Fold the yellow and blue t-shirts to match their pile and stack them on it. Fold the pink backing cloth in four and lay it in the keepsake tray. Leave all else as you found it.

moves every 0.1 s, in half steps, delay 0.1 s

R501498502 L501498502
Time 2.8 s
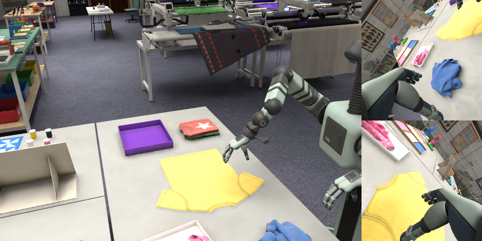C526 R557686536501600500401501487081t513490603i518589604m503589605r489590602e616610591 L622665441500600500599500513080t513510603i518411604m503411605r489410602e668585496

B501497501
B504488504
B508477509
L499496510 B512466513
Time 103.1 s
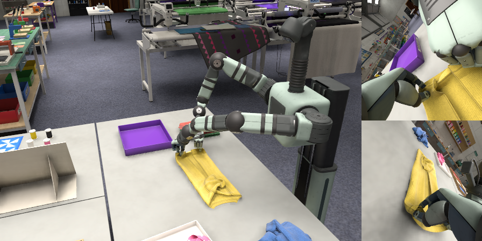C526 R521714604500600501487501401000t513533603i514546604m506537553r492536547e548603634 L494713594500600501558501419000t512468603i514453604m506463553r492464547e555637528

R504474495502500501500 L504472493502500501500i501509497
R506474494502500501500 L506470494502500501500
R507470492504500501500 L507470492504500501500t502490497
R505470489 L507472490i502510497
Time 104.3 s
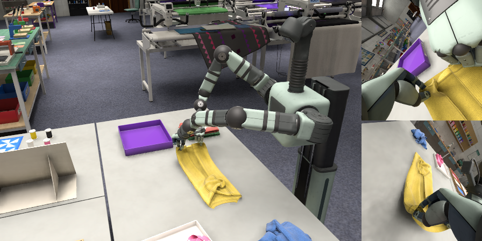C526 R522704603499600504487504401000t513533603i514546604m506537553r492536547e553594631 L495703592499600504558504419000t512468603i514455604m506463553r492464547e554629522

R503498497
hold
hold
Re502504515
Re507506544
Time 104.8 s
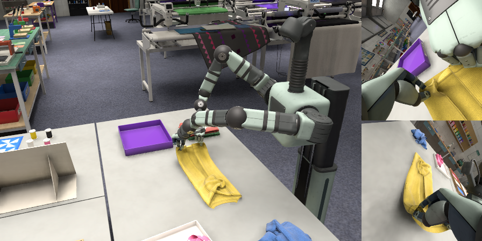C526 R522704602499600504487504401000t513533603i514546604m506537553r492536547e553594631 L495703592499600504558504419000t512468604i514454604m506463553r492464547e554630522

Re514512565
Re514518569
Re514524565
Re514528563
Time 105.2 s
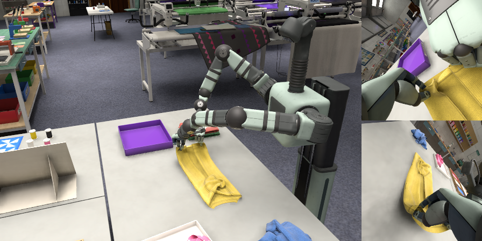C526 R522705602499600504487504401000t513533603i514546604m506537553r492536547e556596643 L495703592499600504558504419000t512468604i514454604m506463553r492464547e554630522

Re513534559
Re513538554
Re511542552
Re509546547
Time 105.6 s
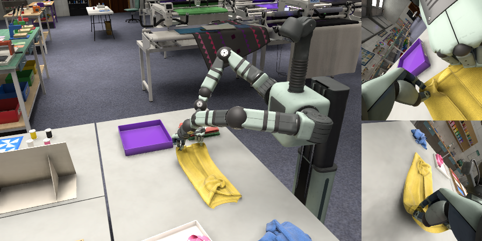C526 R522704602499600504487504401000t513533603i514546604m506537553r492536547e560602656 L495703592499600504558504419000t512468604i514454604m506463553r492464547e554630522

Re509546540
Re508546534
R506486494502500501500 L504486493502500501500
R510468486504500501500 L505468485504500501500
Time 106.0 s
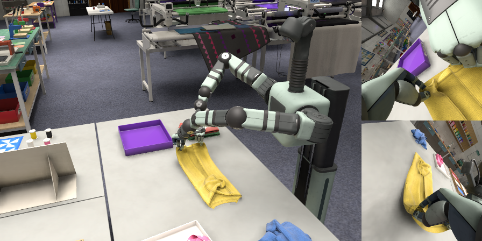C526 R522704602499600504487504401000t513533603i514546604m506537553r492536547e562612666 L495703592499600504558504419000t512468604i514454604m506463553r492464547e554630522

R513458479506500502500 L507456477504500501500e499480468
R514456475 L510456476504500501500
R516458476504500501500 L510460474504500501500
R516462476504500501500 L510462474504500501500
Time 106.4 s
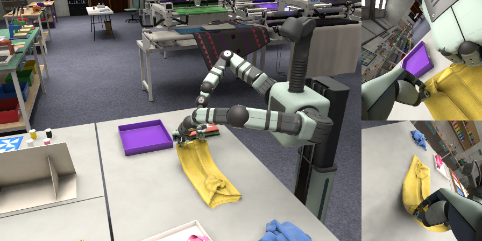C526 R524697599498600507487507401000t513533603i514546604m506537553r492536547e564608665 L496696588498600507558507419000t512468604i514454605m506463553r492464547e554625515

R515464473504500501500 L513462472504500501500
R515466471504500501500 L513464471504500501500
R515468471504500501500 L512466468504500501500
R514468469504500501500 L512468468504502501500
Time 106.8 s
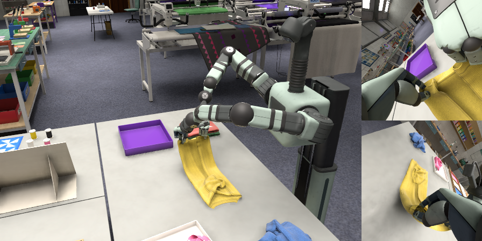C526 R527689593497599510487509401000t513533603i514546604m506537553r492536547e565602662 L498688583497599510558510419000t512468604i514454605m506463553r492464547e556619506

R512468466504500501500e494482477 L512468466504502501500
R515470465504500501500 L516468463504500501500
R517474464504500501500 L516470461504500501500t502488496
R518476462504500501500 L517476459504500501500
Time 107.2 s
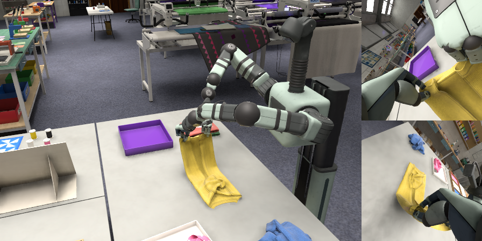C526 R530682587496599513486512402000t513533603i514546604m506537553r492536547e565597658 L500681575496599513558513419000t512468604i514454605m506463553r492464547e559614497

R517476459504500501500 L515480459504500501500
R517478459504500501500 L515482459504500501500i502511495
R517482459504500501500 L517484459504500501500e516502455
R515484459 L517486457504500499500
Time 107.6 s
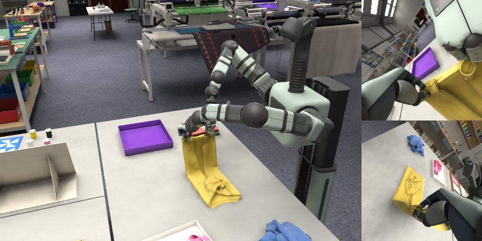C526 R533677578495599516486515402000t513533603i514546604m506537553r492536547e564591650 L503676567495599516558516420000t512468604i514454605m506463553r492464547e562611487

R515486459504500501500 L515488457504500499500
R517490457 L517488459504500501500t502488496
R518490455504500501500 L519492458504500501500
R517492457504500501500 L518492455504500501500
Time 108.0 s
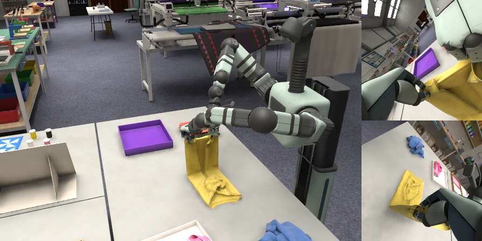C526 R536675569495598519486518403000t513533603i514546604m506537553r492536547e563587641 L507674558494598519558519421000t512467604i514454604m506463553r492464547e567611477

R519494458504500501500 L516494455
R519494458 L517494459504500501500
R517496457503500503500 L516496461
R517500457 L516500461504500501500
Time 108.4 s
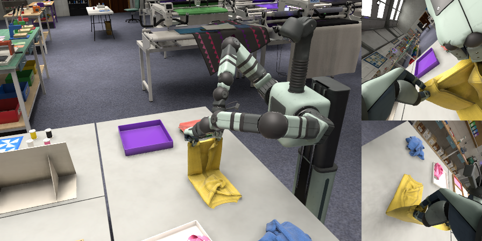C526 R540673560494598521486520403000t513533603i514546604m506537553r492536547e562584631 L510673548493597522558521421000t512467604i514454605m506463553r492464547e573612468

R517504459504500501500e489502453 L517504459504500501500
R516508461504500501500 L517506459504500501500
R517510459504500501500 L516510461504500501500
R519512460504500501500 L517512464504502501500
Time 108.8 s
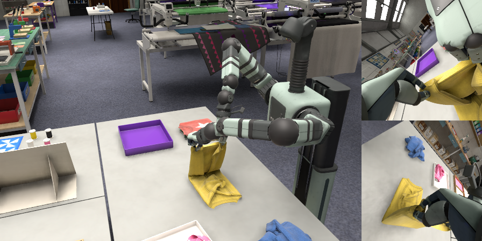C526 R543674550493597524486523404000t513533603i514546604m506537553r492536547e561583620 L513673539492597524558524422000t512467604i514454605m506463553r492464547e579614461

R518514462 L517514464504502501500e524524470
R515514465501500502500 L516514463504500501500
R514516467503500503500 L513514464
R514518467504498501500 L512516468504500501500
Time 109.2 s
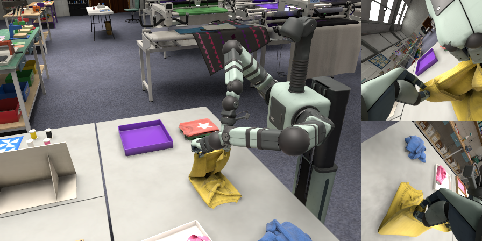C526 R547677541492596527485525404000t513533603i514546604m506537553r492536547e561584609 L517677530492596527557527422000t512467604i514454605m506463553r492464547e585618454

R514520469504500501500 L514518469
R516522469504500501500 L514522467504500501500
R515524471504500501500 L514526469504500501500
R515528473e491526460 L513530471504500501500
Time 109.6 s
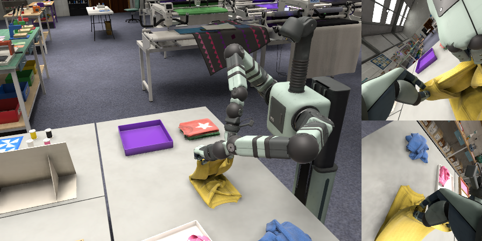C526 R549682534491595530485529405000t513533603i514546604m506537553r492536547e561586599 L519681523491595530557530423000t512467604i514454605m506463553r492464547e591622449

R515530473502500501500e488532463 L513530472
R514532475504500501500e494528458 L512530474504500501500
R511532476503500503500e499526456 L511532476
R511534478503500503500 L511534478503500503500
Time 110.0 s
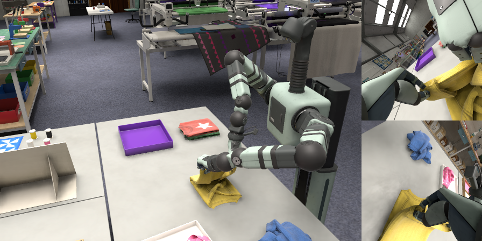C526 R552689528490594533485531406000t513533603i514546604m506537553r492536547e560591590 L522688516490594533556532424000t512467604i514454605m506463553r492464547e595626446

R510536480504500501500 L510536480503500503500
R508538481504500501500e497536463 L510538480504500501500
R507540483504500501500e488546469 L508540481504500501500
R507542485e483550474 L507542485504500501500
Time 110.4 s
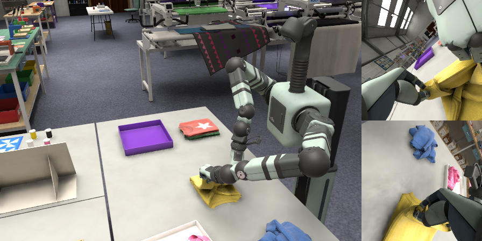C526 R554697523489593536485534407000t513533603i514546604m506537553r492536547e560598581 L524696511489593535556535425000t512467604i514454605m506463553r492464547e597631444

R505530491501500502500e489536482 L505530491
hold
R503500503
hold
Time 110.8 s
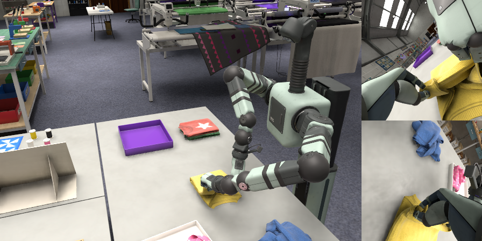C526 R555703520488592537484535408000t513533603i514546604m506537553r492536547e558605578 L524703508488592537556537426000t512467604i514454605m506463553r492464547e597634444

L501498502
hold
hold
R500500506 L498500506
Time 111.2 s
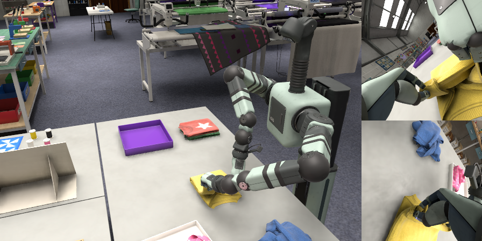C526 R555703520488592537484535408000t513533603i514546604m506537553r492536547e558605578 L524702509488592537556537426000t512467604i514454605m506463553r492464547e597634444

hold
L501498504
hold
hold
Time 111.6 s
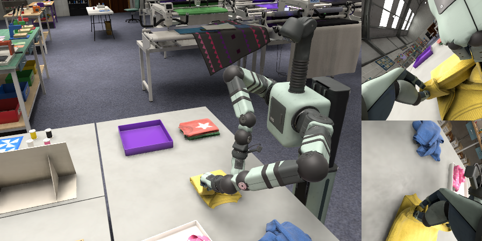C526 R554703521488592537484535408000t513533603i514546604m506537553r492536547e558604578 L524703509488592537556537426000t512467604i514454605m506463553r492464547e597634444

hold
Re486518506
Re471536514
Re466546515
Re469550513
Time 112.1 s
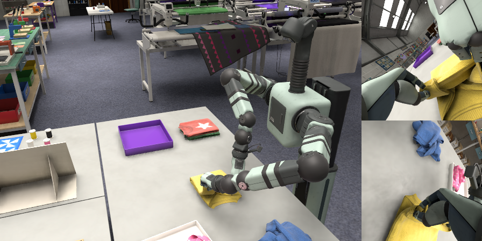C526 R554703521488592537484535408000t513533603i514546604m506537553r492536547e554608580 L524702509488592537556537426000t512467604i514454605m506463553r492464547e597634444

Re473552513
R501506502504500501500e485542500 L501504502504500501500
R501516502508500502500e501526484 L501514502510500503500
R504522501511500504500e510518474 L501522502513500504500
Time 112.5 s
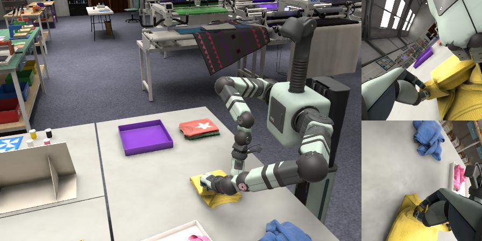C526 R554704521488591539484537408000t513533603i514546604m506537553r492536547e549618582 L524703509488591539556539426000t512467604i514454605m506463553r492464547e597634444

R502524501511500504500e516512469 L503524505513500504500
R502524501511500504500e515514471 L503524505513500504500
R501526502511500504500e512522474 L503524505513500504500
R501526502509500505500e507536477 L501524504513498506500
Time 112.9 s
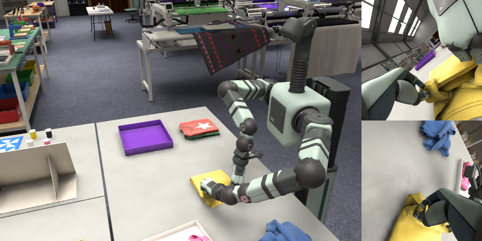C526 R554710521486587547483544412000t513533603i514546604m506537553r492536547e552621576 L524709510485586548554548431000t512467604i514454605m506463553r492464547e596640445

R500524500509500505500e503548482 L499524504513498506500i502512495
R502516501508500502500e505538485 L501518504510500503500
Re502518494
R503500503
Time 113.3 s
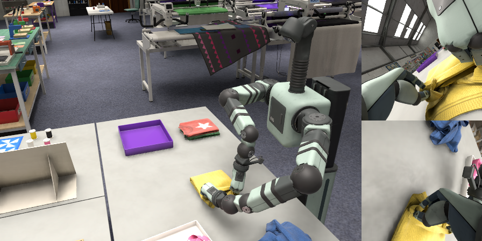C526 R554714521484584552482549415000t513533603i514546604m506537553r492536547e553629572 L524713511483582555553555435000t512467604i514454605m506463553r492464547e595646446

hold
hold
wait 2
Rt501506498i501495498m500500502r500500502 L502498501t502493497i502508497m500500502r500501502
Rt500498501i499502501m500499504r500498505 Lt501500500i500501500m500501504r500501504
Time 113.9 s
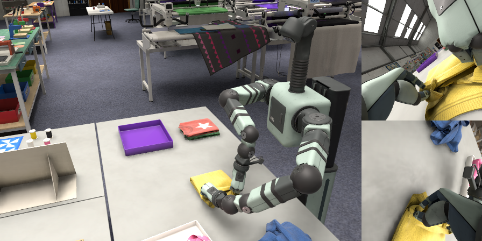C526 R554714521484584552482549415000t513533603i514546604m506537553r492536547e553630572 L524713511483582555553555435000t512467604i514453605m506463553r492464547e595646446

Rt500491502i499508502m499499508r500498506 L502496501t501508501i499493501m500501508r500503506
Rt500491501i499509501m499500505r500499505 Lt500509501i498492501m500500505r500502506
Ri499507501m500500503r500500504 Lt501509500i499492500m500500503r500500505
Rt500497500i500503500m500500502 Lt500504500i499497500m500500502
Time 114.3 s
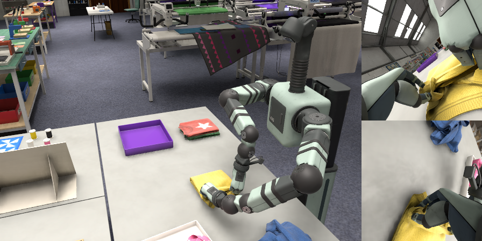C526 R554714521484584552482549415007t513526604i513553605m505537560r492534554e553630572 L524713510483582555553555435006t512474605i513447606m506463560r492467554e595646446

Rm500500502 Lt500501500i500499500
R502498501t500498500i500501500m500500502 L502498501t500501500i500499500m500500502
Rt500496500i499504500 Lt500504500i500496500
R502496499t500496500 L502498499
R504496495498500499500 L504496495498500499500
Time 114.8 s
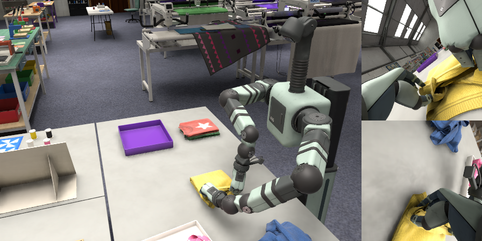C526 R554714521484584552482549415011t513523604i513556605m505536562r492534555e553630572 L524713510483582555553555435011t513478604i513444605m506464562r492466556e595646446

R507496492496500499500i500501500e498514501 L505496491494500498500t500501500
R509496484494498498500e498528499 L509496486494500498500
R510496480494500498500e499544498 L508496481494500498500
R511494476494500498500 L509494478494500498500
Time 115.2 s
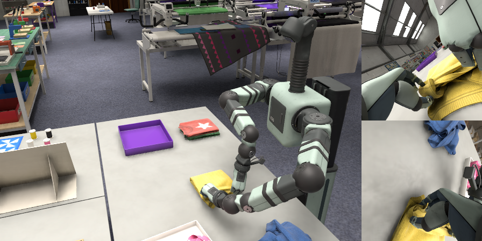C526 R555714518484585550483547414015t512520604i513559605m505536562r492534555e553633572 L525713508483583553554552434015t512480604i513441605m506464562r492466556e596645445

R510494480494500498500e505562497 L509494478494500498500
R508494488494500498500e501560502 L510494482494500498500e510494495
R503496497494502498500e496520507 L506492487492500498500e512494495
R501486498484506499500e483492522 L504486493487500496500
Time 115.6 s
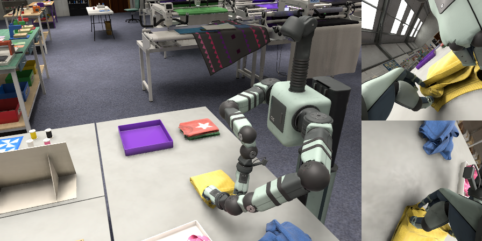C526 R557713513486588546484544412015t513520604i513559605m505536562r492534555e553644572 L526712503484586549554549432015t512480604i513441605m506464562r492466556e599642443

R499478504475512499500e471482539 L503476497480500496500
R498472508471514498500e466480550 L504470501479500494500
R497466510472514496500e468476551 L504466501477500493500
R497460510472514496500e472474550 L504462501477502493500
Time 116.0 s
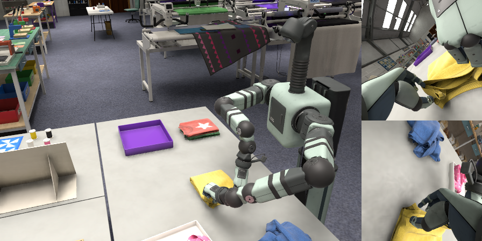C526 R557709513490594532477530407015t513520604i513559605m505536562r492534555e548641579 L527708501488592538556538426015t512480604i513441605m506464562r492466556e601637442

R498462508476514497500 L504462501479502494500
R499478504486508498500 L504476501489500496500
R501492502
hold
